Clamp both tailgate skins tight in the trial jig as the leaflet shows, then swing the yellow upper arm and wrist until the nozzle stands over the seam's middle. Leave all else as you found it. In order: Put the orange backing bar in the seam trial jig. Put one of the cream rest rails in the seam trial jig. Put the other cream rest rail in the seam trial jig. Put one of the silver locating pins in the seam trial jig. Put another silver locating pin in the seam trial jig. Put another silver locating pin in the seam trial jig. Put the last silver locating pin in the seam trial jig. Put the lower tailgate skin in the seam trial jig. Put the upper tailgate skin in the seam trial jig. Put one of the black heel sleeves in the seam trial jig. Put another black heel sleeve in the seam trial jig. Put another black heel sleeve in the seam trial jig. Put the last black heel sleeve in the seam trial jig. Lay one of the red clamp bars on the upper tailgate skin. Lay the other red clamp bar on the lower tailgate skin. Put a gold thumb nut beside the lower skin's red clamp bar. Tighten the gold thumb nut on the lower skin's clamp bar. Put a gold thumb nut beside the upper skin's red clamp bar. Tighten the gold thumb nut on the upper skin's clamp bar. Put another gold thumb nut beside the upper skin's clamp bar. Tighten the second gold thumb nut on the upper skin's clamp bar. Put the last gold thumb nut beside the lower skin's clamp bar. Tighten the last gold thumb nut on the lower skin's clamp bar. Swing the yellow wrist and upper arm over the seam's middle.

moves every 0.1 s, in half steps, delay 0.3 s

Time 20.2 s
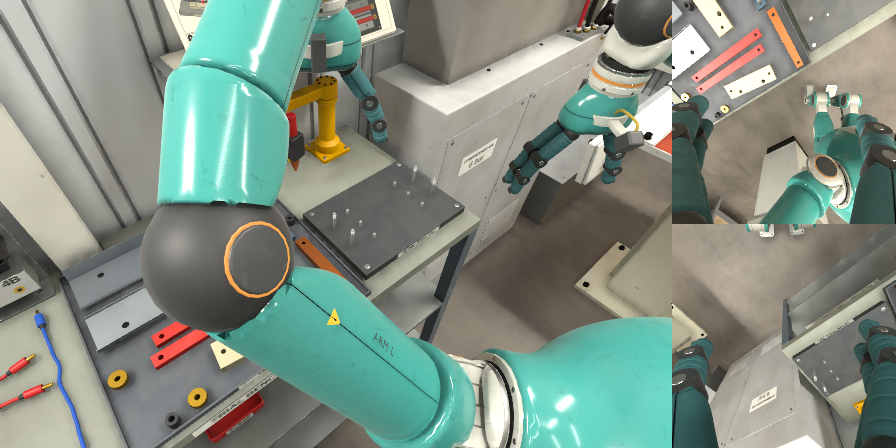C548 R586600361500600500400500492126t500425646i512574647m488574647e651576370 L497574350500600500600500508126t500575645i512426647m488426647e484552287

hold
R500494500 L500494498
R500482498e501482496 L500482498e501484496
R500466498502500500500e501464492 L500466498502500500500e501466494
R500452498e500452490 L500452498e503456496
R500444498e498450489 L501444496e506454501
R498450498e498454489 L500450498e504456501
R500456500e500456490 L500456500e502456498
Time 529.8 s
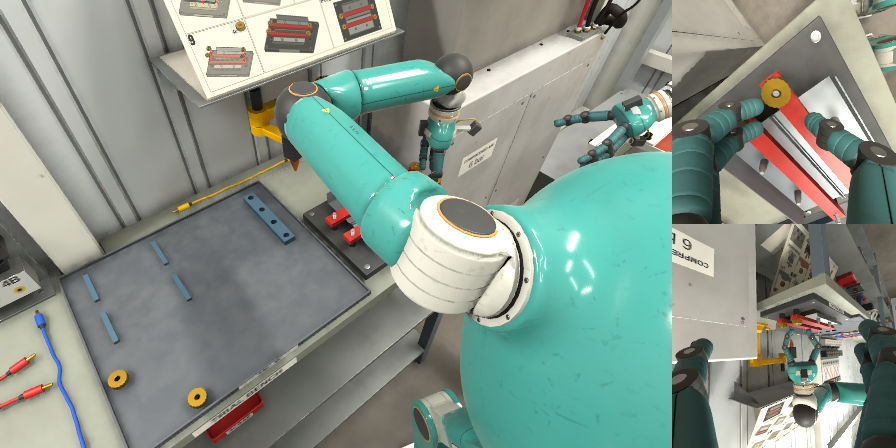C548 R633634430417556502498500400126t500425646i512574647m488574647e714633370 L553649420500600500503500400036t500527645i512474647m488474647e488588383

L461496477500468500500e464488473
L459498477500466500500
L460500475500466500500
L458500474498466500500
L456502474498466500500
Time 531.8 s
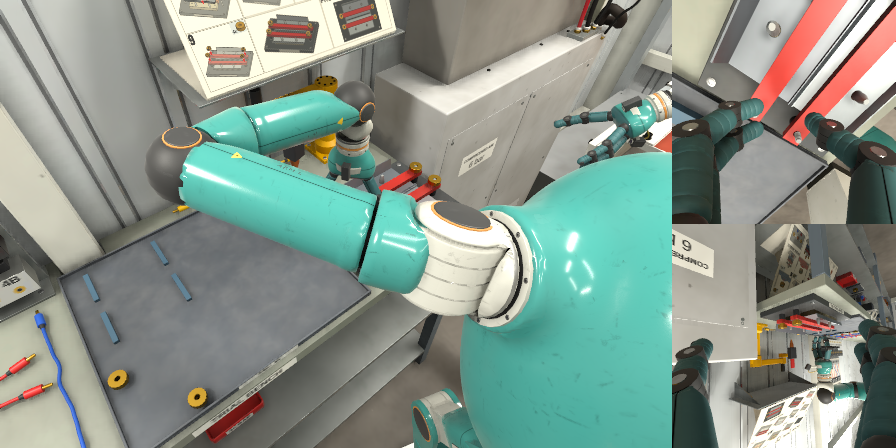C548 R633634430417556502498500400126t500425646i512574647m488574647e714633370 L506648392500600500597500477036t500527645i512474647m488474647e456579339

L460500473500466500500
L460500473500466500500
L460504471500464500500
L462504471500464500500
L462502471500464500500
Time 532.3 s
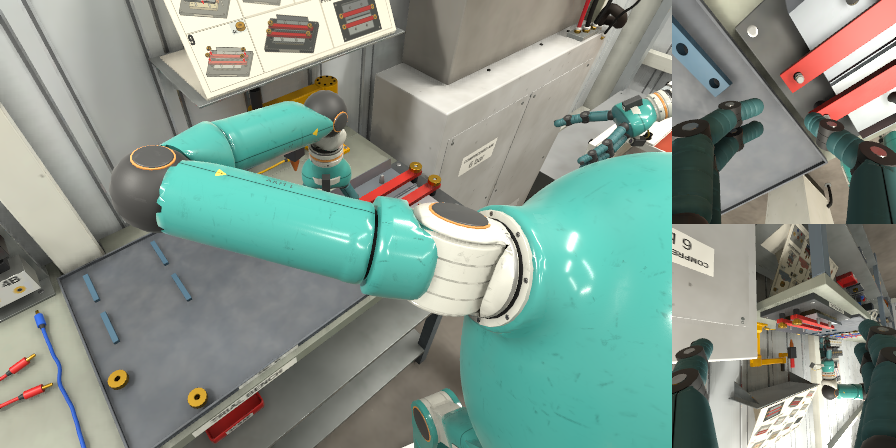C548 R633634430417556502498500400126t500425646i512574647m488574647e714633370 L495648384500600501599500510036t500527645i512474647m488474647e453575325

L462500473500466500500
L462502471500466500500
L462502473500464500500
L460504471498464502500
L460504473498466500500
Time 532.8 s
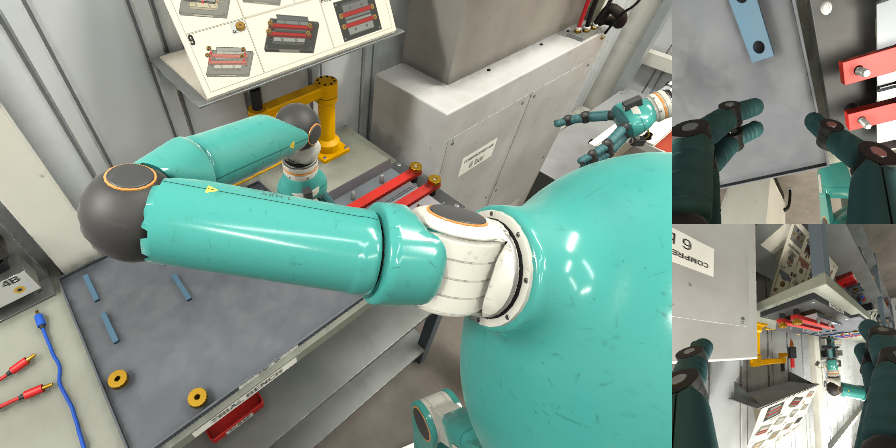C548 R633634430417556502498500400126t500425646i512574647m488574647e714633370 L485649377500600501592499540036t500527645i512474647m488474647e454571312

L460504473500464500500
L460504471500464500500
L461502469500466500500
L460502471500466500500
L462504473500466502500
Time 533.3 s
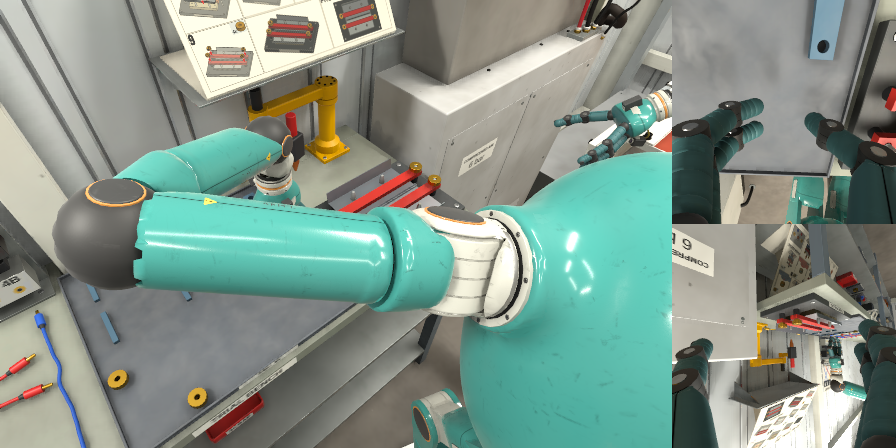C548 R633634430417556502498500400126t500425646i512574647m488574647e714633370 L475650369500600500573500568036t500527645i512474647m488474647e456566302

L466506476500468502500
L471504479500472500500
L480500484500480500500
L490500488500488500500
hold
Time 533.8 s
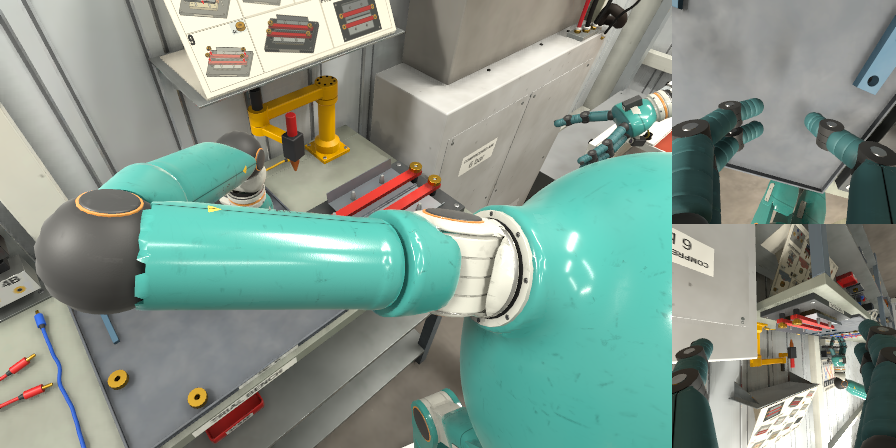C548 R633634430417556502498500400126t500425646i512574647m488574647e714633370 L465651362500600500549500587036t500527645i512474647m488474647e459562294

hold
hold
L496500497500496500500
L490502490500492500500e502502490
L479504480500484500500
L470506474500476500500
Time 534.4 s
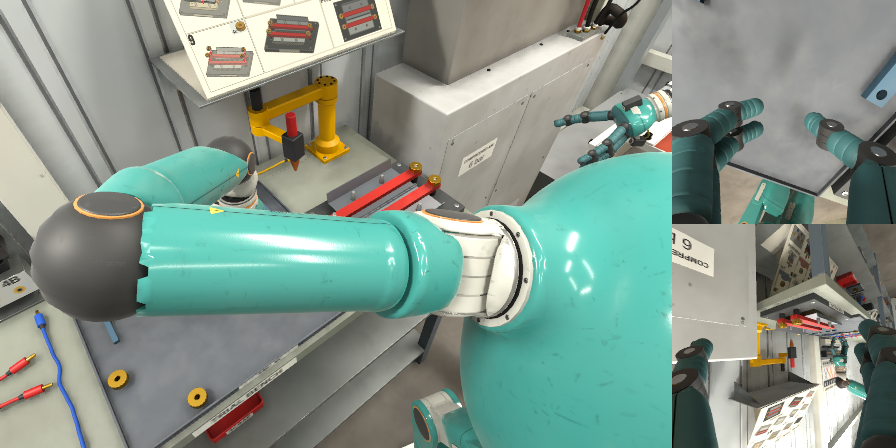C548 R633634430417556502498500400126t500425646i512574647m488574647e714633370 L464651361500600500544500590036t500527645i512474647m488474647e460561293

L463508467498470500500
L458506462500466500500
L458506460500464500500
L458508460500464500500
L456510460500464500500
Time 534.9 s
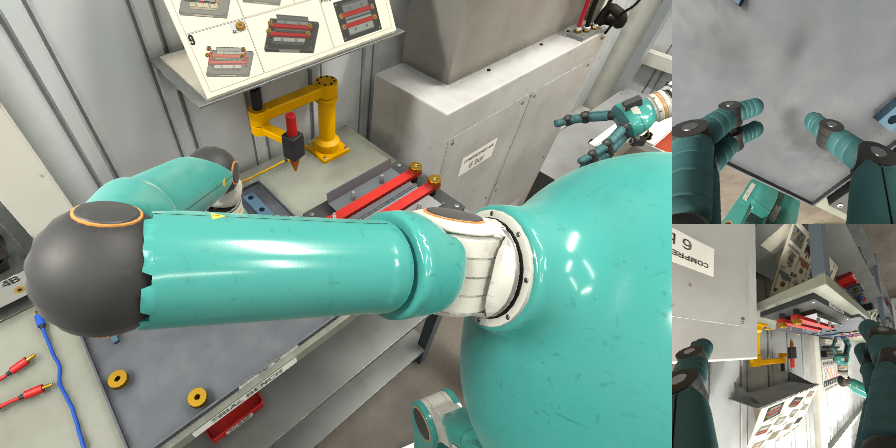C548 R633634430417556502498500400126t500425646i512574647m488574647e714633370 L456653354500600500524500597036t500527645i512474647m488474647e463558288

L454510462500466500500
L456508462500466500500
L459508458498464500500e506498487
L459506458498464500500e506500487
L456506462500466500500
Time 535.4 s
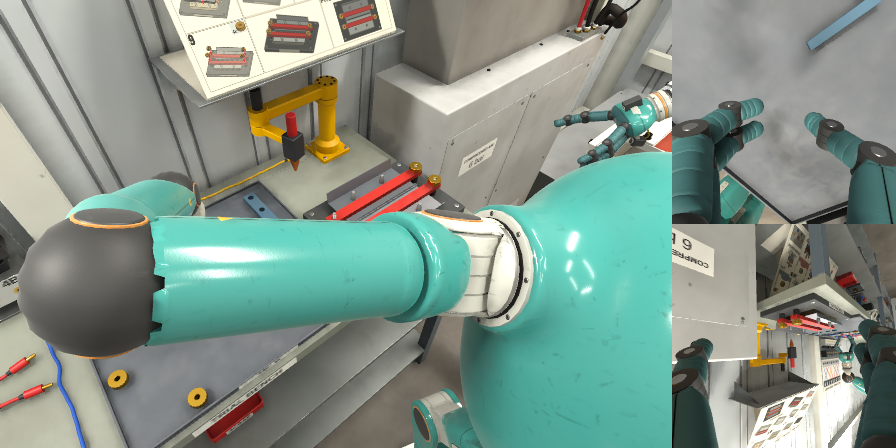C548 R633634430417556502498500400126t500425646i512574647m488574647e714633370 L444655343500600500491500600036t500527645i512474647m488474647e466555284

L454508460500464500500
L454508460500464502500
L458510460500466502500
L460510463500466500500
L462508463498466500500
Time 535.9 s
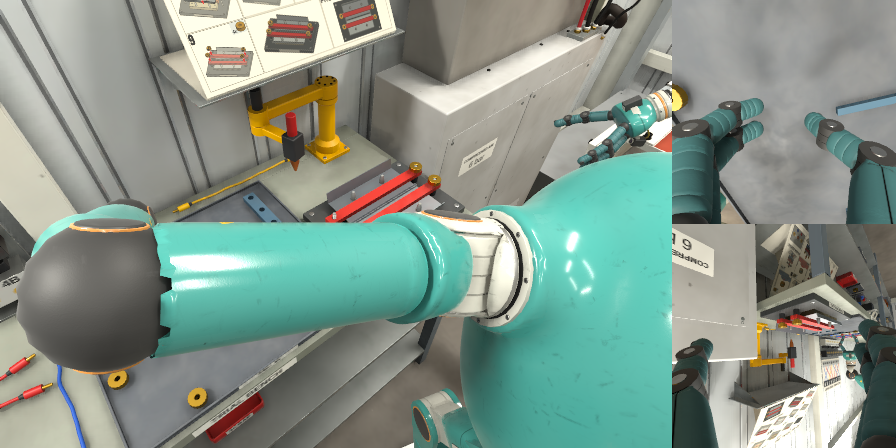C548 R633634430417556502498500400126t500425646i512574647m488574647e714633370 L433657331501600500458501591036t500527645i512474647m488474647e467555282

L464508461498470500500
L466508464500476500500
L467510466500480500500
L471508471500484500500
L472508473500488500500e496512499
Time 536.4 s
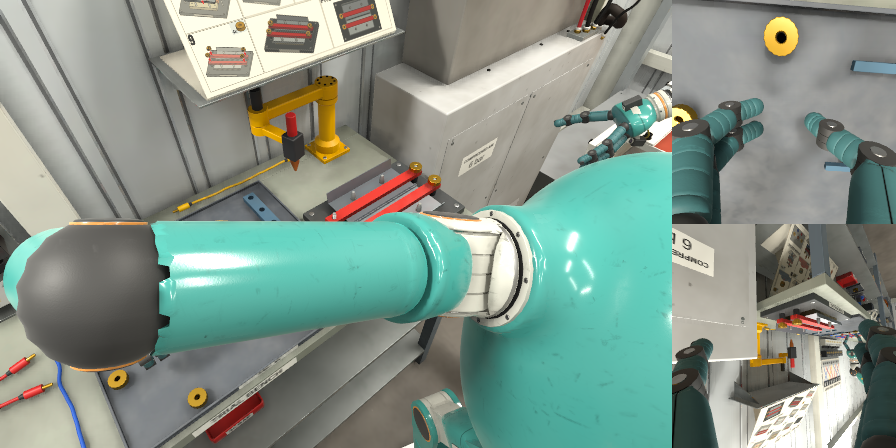C548 R633634430417556502498500400126t500425646i512574647m488574647e714633370 L422659321501600499432501573036t500527645i512474647m488474647e466556282

L474508475500490502500e494512499
L477508480500492502500
L484506485500494500500
L489506492498496500500
L493504495
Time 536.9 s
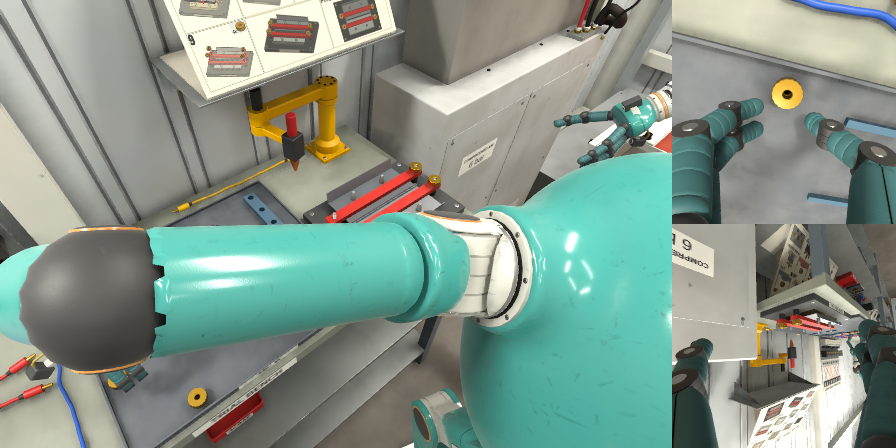C548 R633634430417556502498500400126t500425646i512574647m488574647e714633370 L414662313501600500423501564036t500527645i512474647m488474647e465558283

hold
hold
L498500500
hold
hold
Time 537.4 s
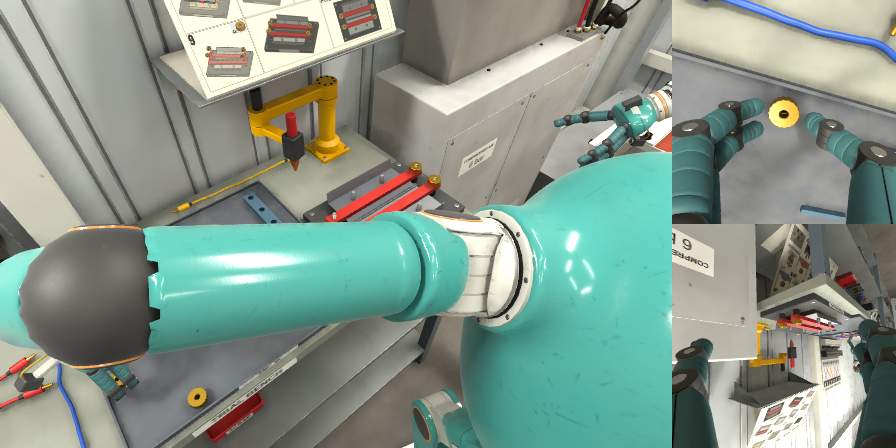C548 R633634430417556502498500400126t500425646i512574647m488574647e714633370 L412663311501600499421501562036t500527645i512474647m488474647e464559284

hold
L500502502
L502504502
L502506502
L502506500
L502506500
hold
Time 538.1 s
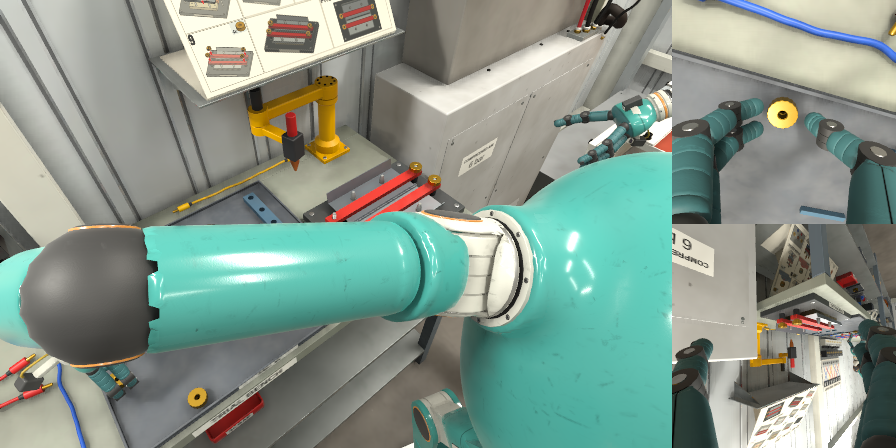C548 R633634430417556502498500400126t500425646i512574647m488574647e714633370 L412664311501600499422501562036t500527645i512474647m488474647e464559284

L500504500
L500504500
L500504500
L500504500
L500504500
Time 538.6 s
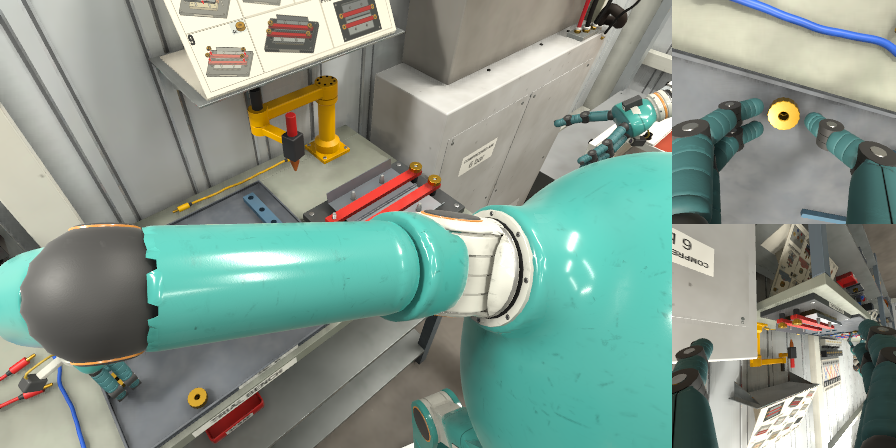C548 R633634430417556502498500400126t500425646i512574647m488574647e714633370 L412665312501600499421501562036t500527645i512474647m488474647e463560285

L500504500
hold
L498502500
hold
L500500500
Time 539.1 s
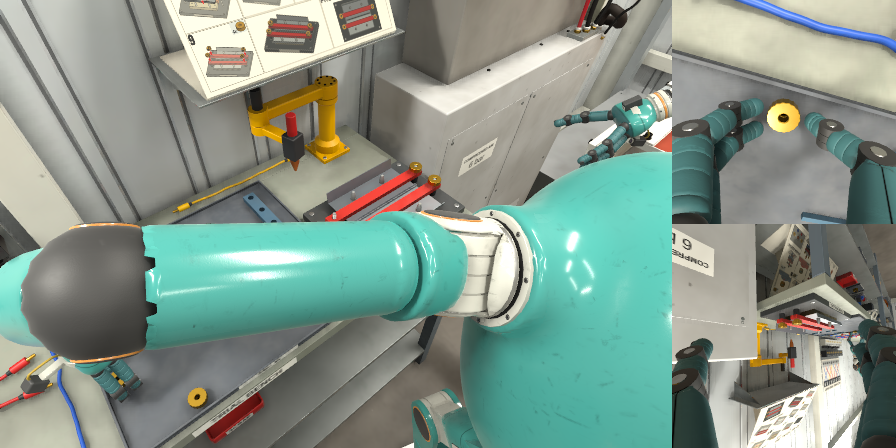C548 R633634430417556502498500400126t500425646i512574647m488574647e714633370 L412666312501600499421501562036t500527645i512474647m488474647e463560285

Lt500496500i500505500m500504500
Lt500495500m500505500
Li500505500m500505500
Lt500495500i500506500m500505500
Lt500496500i500505500m500505500
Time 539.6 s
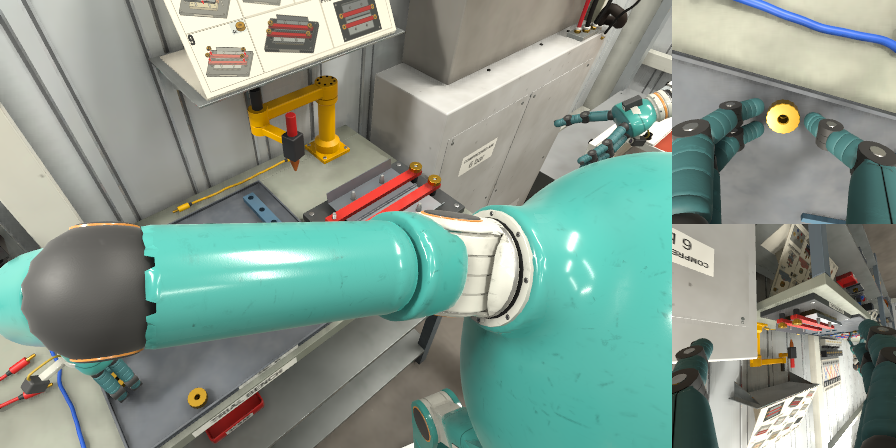C548 R633634430417556502498500400126t500425646i512574647m488574647e714633370 L412666312501600499421501562031t500525645i512477647m488476647e463560285

Lt500495500i500506500m500505500
Lt500501500i500500499m500505500
Li500500499m500505500
Lt500493498i500507498m500504499
Lt500486495i500511497m500506497
Lt500485495m500506497
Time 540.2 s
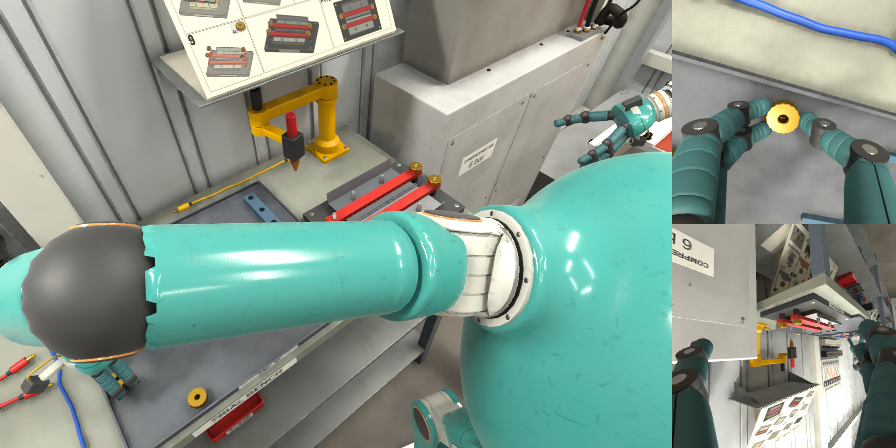C548 R633634430417556502498500400126t500425646i512574647m488574647e714633370 L412666312501600499421501562024t500523646i512480647m488483647e463560285

Li500510497m500507497
Lt500488496i500511497
L500498502
hold
L500496500
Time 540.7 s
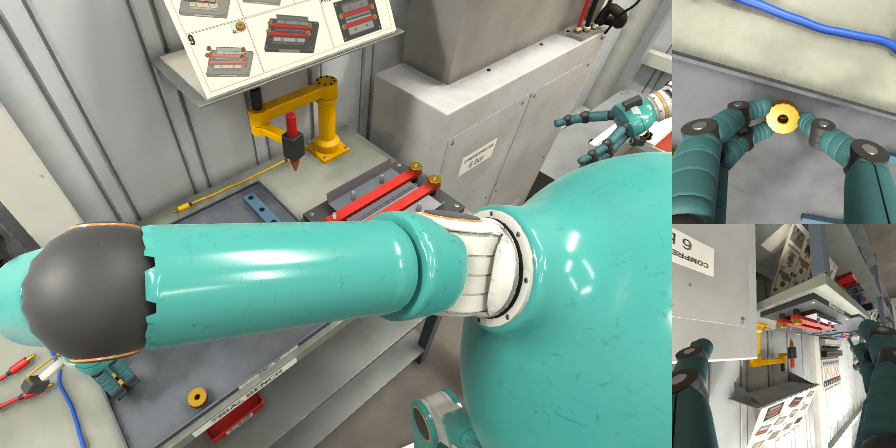C548 R633634430417556502498500400126t500425646i512574647m488574647e714633370 L412666312501600499421501562021t500520645i512481647m488483646e463560285

L500494500
L500492500
L502492502
L502492502
L504490503
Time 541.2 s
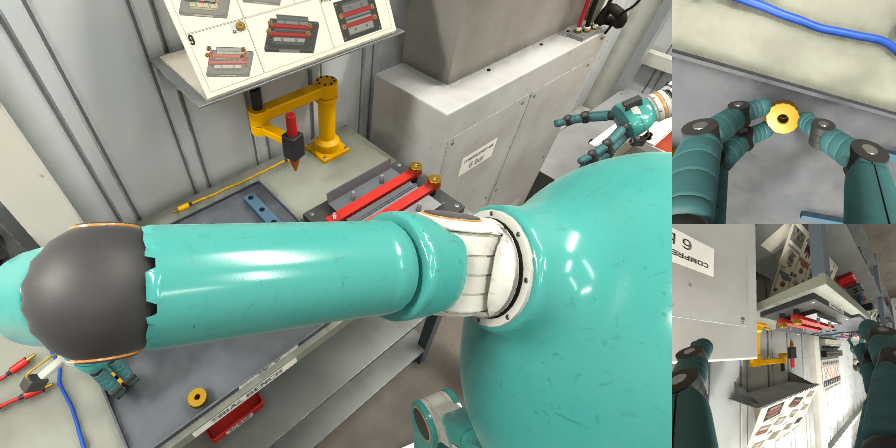C548 R633634430417556502498500400126t500425646i512574647m488574647e714633370 L412665312501600499422501562021t500520645i512481647m488483646e463560285

L505490505t500487495i500513495m500508497
L507488507t500485495i500514495m500509497
L508488510t500484494i500515494m500511496
L512486512500498500500
L515486517500496500500
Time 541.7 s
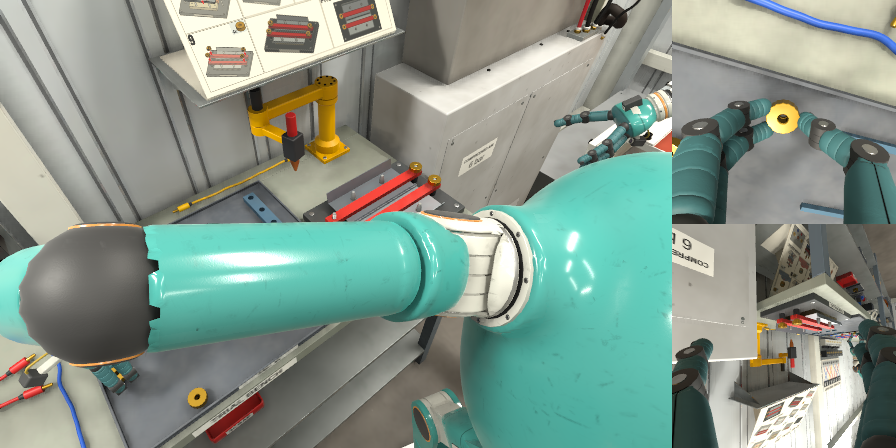C548 R633634430417556502498500400126t500425646i512574647m488574647e714633370 L413662313501600499422501562021t500520645i512481647m488484646e464558284

L522488524500492500500
L529488531502488500500
L534488536502484500500
L538490541500484500500
L537492543500484500500e502498498
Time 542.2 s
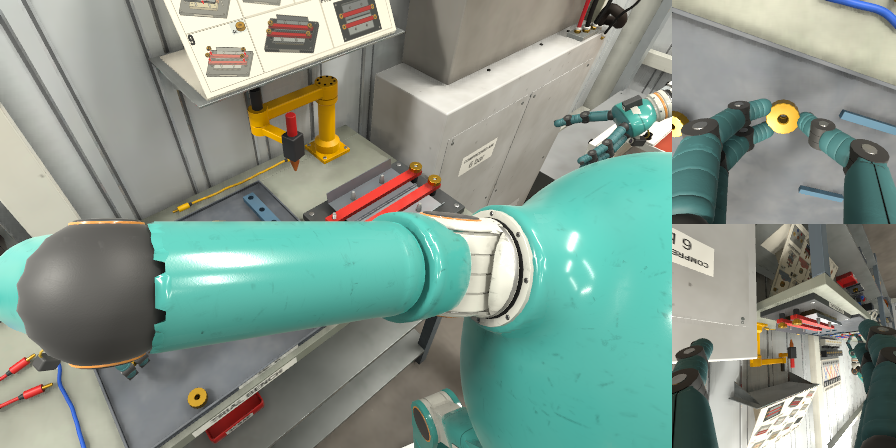C548 R633634430417556502498500400126t500425646i512574647m488574647e714633370 L419658320500600500417500556020t500520645i512481647m488484646e466556283

L535492543502482500500
L537490543502482500500
L541490544500482498500
L543492544500482498500
L545492542500480500500
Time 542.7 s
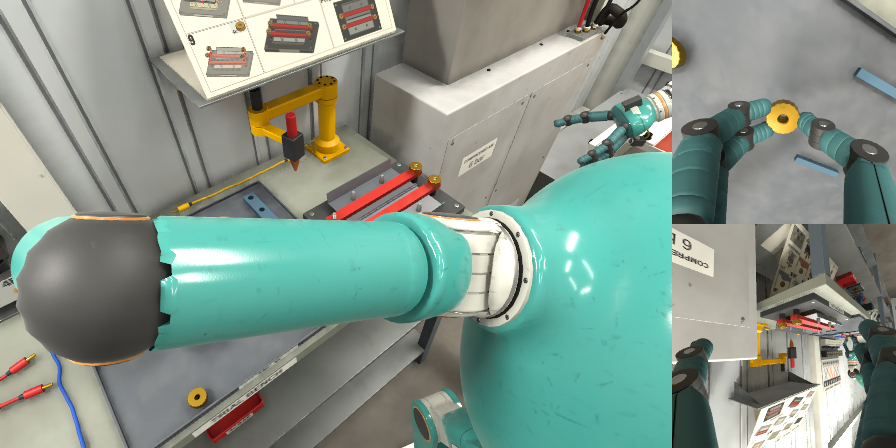C548 R633634430417556502498500400126t500425646i512574647m488574647e714633370 L428656330500600500410500543020t500520645i512481647m488484646e467554283

L547490543500480500500
L549490543500480500500
L547492543500478500500
L545494544500478498500
L547494547500480498500
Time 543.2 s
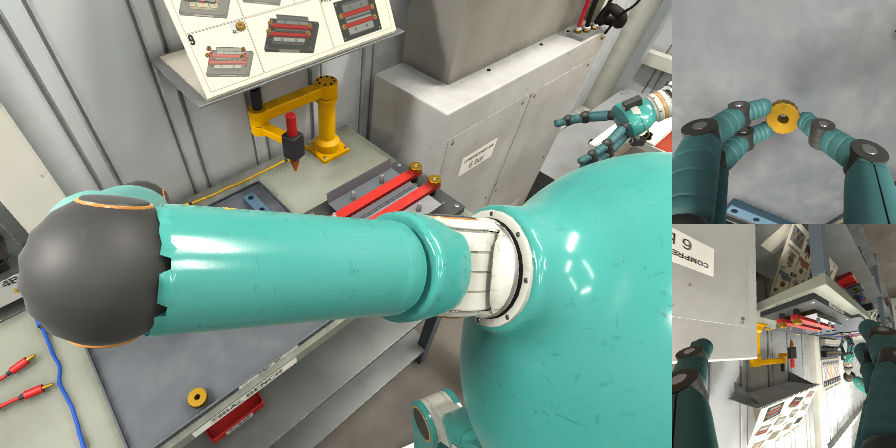C548 R633634430417556502498500400126t500425646i512574647m488574647e714633370 L441654343500600500403500526020t500520645i512481647m488484646e466553286

L551494547500480500500e485518516
L549492545500478500500
L549492545500478500500
L549494545500480500500
L547496543502480500500
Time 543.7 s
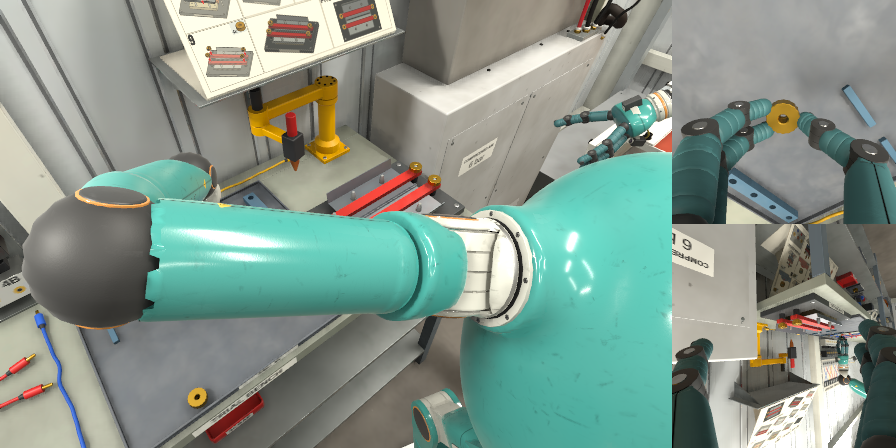C548 R633634430417556502498500400126t500425646i512574647m488574647e714633370 L454652355500600500400500506020t500520645i512481647m488484646e463557290

L548494541500480498500
L550494539500480498500
L550496541500480500500
L548496539500482500500
L548496539500484500500
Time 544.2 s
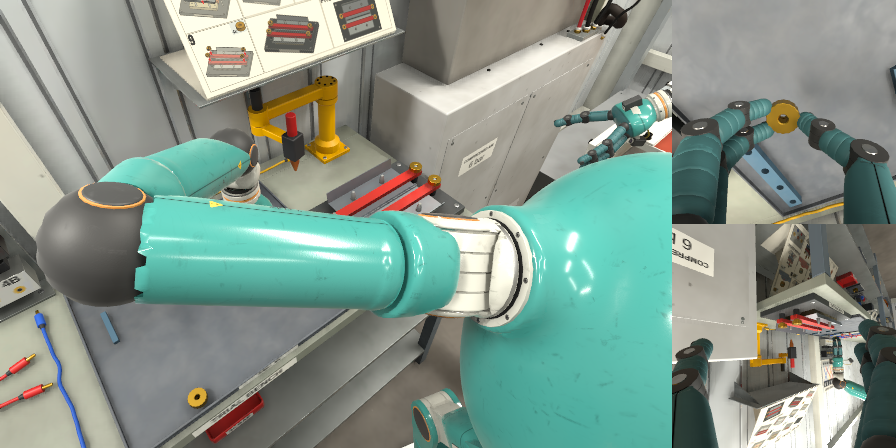C548 R633634430417556502498500400126t500425646i512574647m488574647e714633370 L467650367500600500401500486020t500520645i512481647m488484646e458563298

L546494540500484500500
L548494541500484500500
L550494541500484500500
L550494541500484500500e494528558
L548494539500482498500
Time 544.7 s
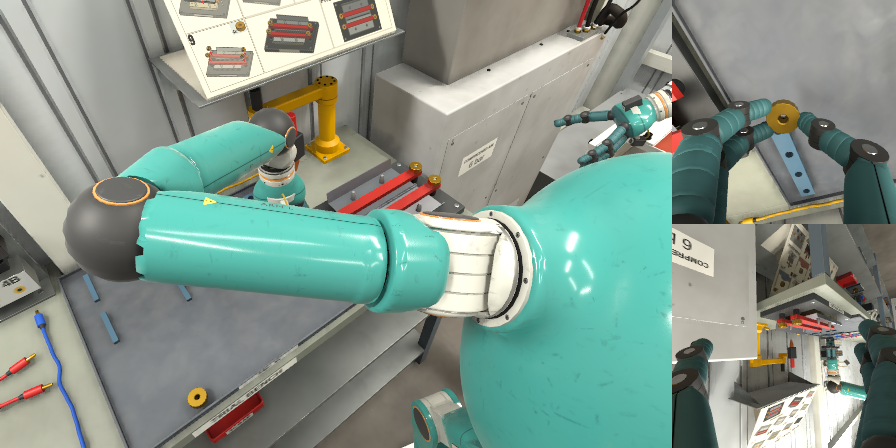C548 R633634430417556502498500400126t500425646i512574647m488574647e714633370 L482649379500600500405500469020t500520645i512481647m488484646e454572311

L546496536502484500500i500516494m500509497
L543500534500488500500
L535500530500492500500
L530500526
L525502519500498500500
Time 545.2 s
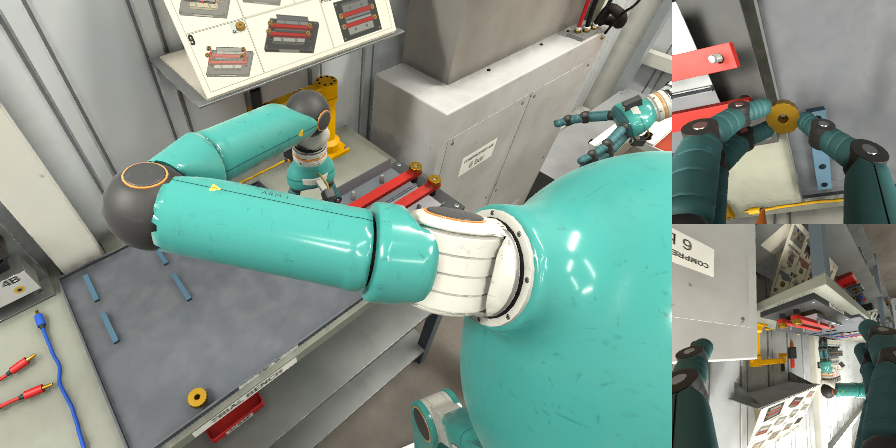C548 R633634430417556502498500400126t500425646i512574647m488574647e714633370 L493648389500600500410500457020t500520645i512481647m488484646e453580326

L522502514
L518502511
L514502511
L510504510
L507504507
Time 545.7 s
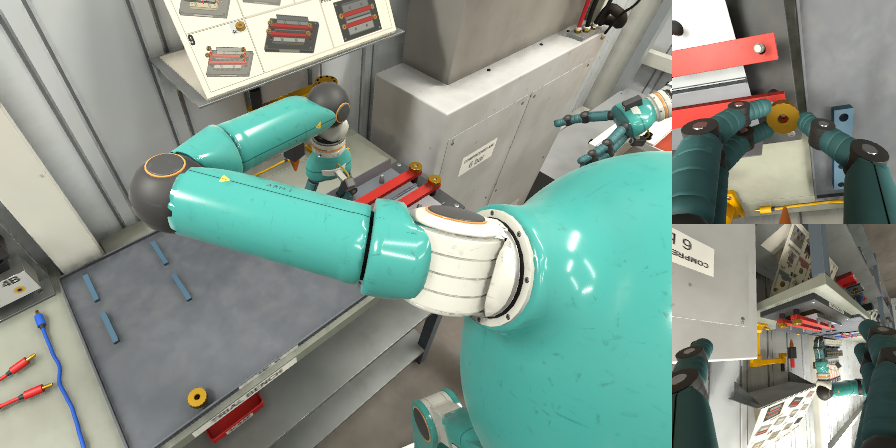C548 R633634430417556502498500400126t500425646i512574647m488574647e714633370 L500648394500600500411500455020t500520645i512481647m488484646e454584335

L503504505
hold
hold
L502500500
hold
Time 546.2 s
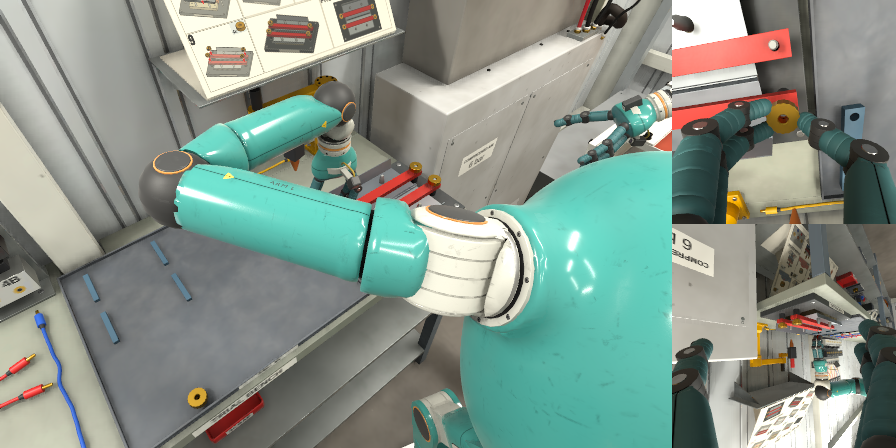C548 R633634430417556502498500400126t500425646i512574647m488574647e714633370 L501649396500600500411500455020t500520645i512481647m488484646e455585337

hold
hold
L498502502498500498500
L498504502497500495500
L498504500495500495500
L498504500495500495500
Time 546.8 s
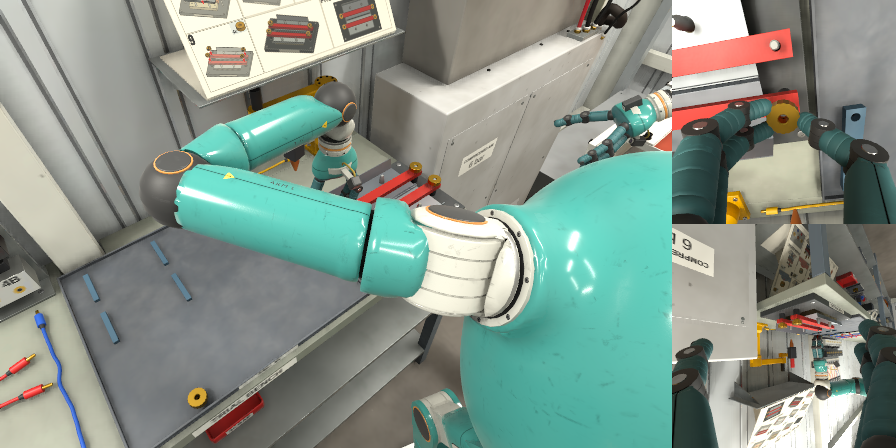C548 R633634430417556502498500400126t500425646i512574647m488574647e714633370 L501650396500600500411500455020t500520645i512481647m488484646e455585337

L498502500
hold
hold
L500500498
L500502498
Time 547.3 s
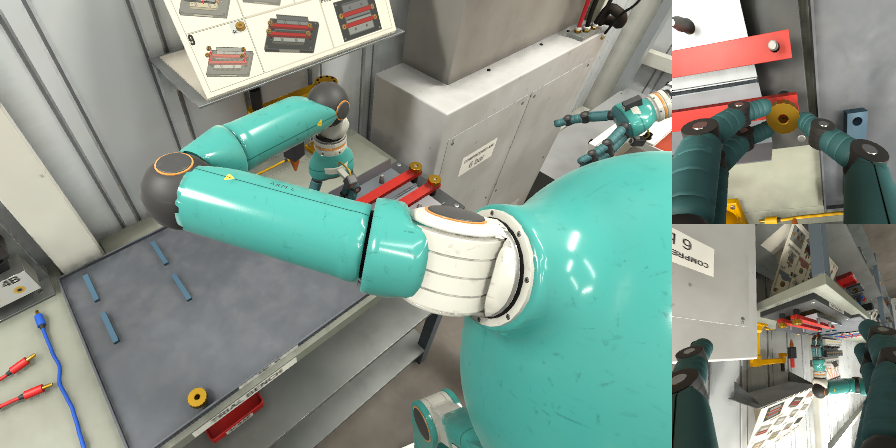C548 R633634430417556502498500400126t500425646i512574647m488574647e714633369 L501650396504600497411502455020t500520645i512481647m488484646e455586337

hold
L502502500
L502502500
L502504500
hold
L500504500
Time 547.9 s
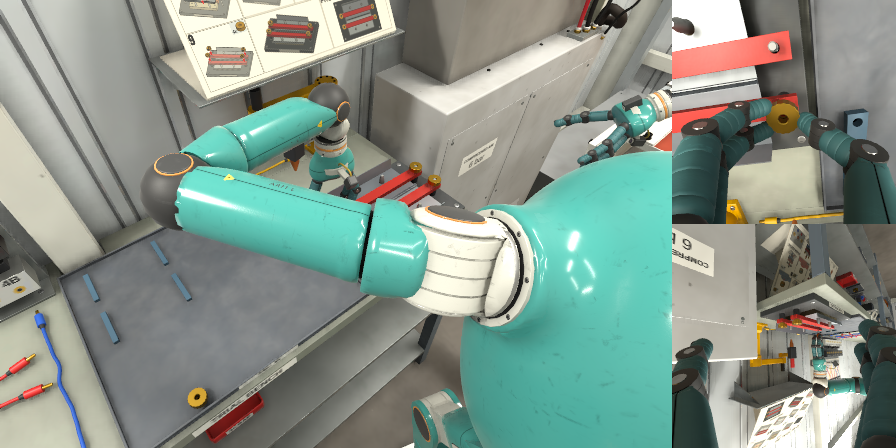C548 R633634430417556502498500400126t500425646i512574647m488574647e714633369 L501651396504600497411502455020t500520645i512481647m488484646e455586337

L500506500
L500508500
hold
L500504498
hold
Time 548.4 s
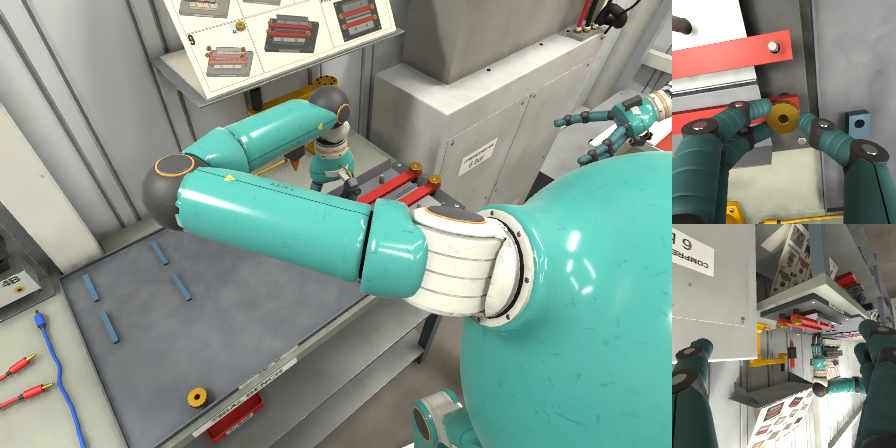C548 R633634430417556502498500400126t500425646i512574647m488574647e714633370 L501652396503600497411502455020t500520645i512481647m488484646e455587337

L500502500
hold
hold
hold
L502498500500516500500
